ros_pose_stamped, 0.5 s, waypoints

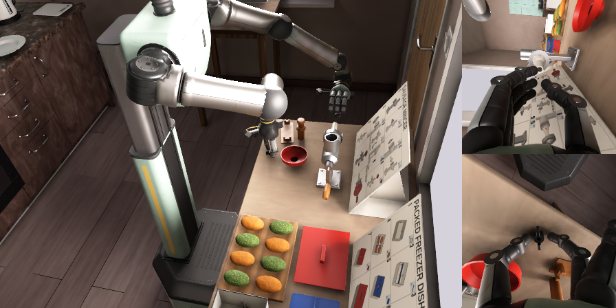R 324 105 18, 2 -1 -100, -56 83 -2, 27, tips 0 -23 145, 23 103 129, 0 22 146, -23 103 129. L 566 213 147, -3 -100 -1, 1 1 -100, 5, tips 0 13 145, 23 -11 147, 0 -10 147, -23 -11 147. Base. Camera 613 -1110 1154, -26 69 -67, 96 25 -11
right_pose: {position: {x: 0.3240, y: 0.1050, z: 0.0184}, orientation: {x: -0.293, y: 0.956, z: -0.006, w: 0.008}}
right_gripper: {position: 0.0270}
right_thumb: {thumb_x: 0.0000, thumb_y: -0.0228, thumb_z: 0.1450}
right_index: {index_x: 0.0230, index_y: 0.1025, index_z: 0.1291}
right_middle: {middle_x: 0.0000, middle_y: 0.0220, middle_z: 0.1463}
right_ring: {ring_x: -0.0230, ring_y: 0.1025, ring_z: 0.1291}
left_pose: {position: {x: 0.5664, y: 0.2130, z: 0.1466}, orientation: {x: -0.015, y: -0.709, z: 0.705, w: 0.007}}
left_gripper: {position: 0.0053}
left_thumb: {thumb_x: 0.0000, thumb_y: 0.0126, thumb_z: 0.1449}
left_index: {index_x: 0.0230, index_y: -0.0109, index_z: 0.1468}
left_middle: {middle_x: 0.0000, middle_y: -0.0104, middle_z: 0.1467}
left_ring: {ring_x: -0.0230, ring_y: -0.0109, ring_z: 0.1467}
base: {forward: 0.0000, left: 0.0000, turn_left: 0.000}

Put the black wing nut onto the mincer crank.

right_pose: {position: {x: 0.3239, y: 0.1050, z: 0.0183}, orientation: {x: -0.294, y: 0.956, z: -0.006, w: 0.008}}
right_gripper: {position: 0.0112}
right_thumb: {thumb_x: 0.0000, thumb_y: -0.0136, thumb_z: 0.1450}
right_index: {index_x: 0.0230, index_y: 0.1027, index_z: 0.1287}
right_middle: {middle_x: 0.0000, middle_y: 0.0145, middle_z: 0.1463}
right_ring: {ring_x: -0.0230, ring_y: 0.1026, ring_z: 0.1288}
left_pose: {position: {x: 0.5664, y: 0.2131, z: 0.1466}, orientation: {x: -0.015, y: -0.709, z: 0.705, w: 0.007}}
left_gripper: {position: 0.0058}
left_thumb: {thumb_x: 0.0000, thumb_y: 0.0127, thumb_z: 0.1453}
left_index: {index_x: 0.0230, index_y: -0.0111, index_z: 0.1470}
left_middle: {middle_x: 0.0000, middle_y: -0.0107, middle_z: 0.1469}
left_ring: {ring_x: -0.0230, ring_y: -0.0106, ring_z: 0.1470}
